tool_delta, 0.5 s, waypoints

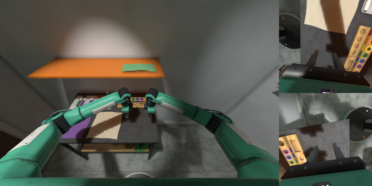R 78 611 413, 1 100 1, 1 1 -100, 50. L -93 610 418, 0 100 2, 0 -2 100, 50. Base. Head 0 43. Camera 771, 0 68 73, 100 0 0

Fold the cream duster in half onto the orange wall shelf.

R501501508498500500500 L500498509502500500500 B500500500 E501500
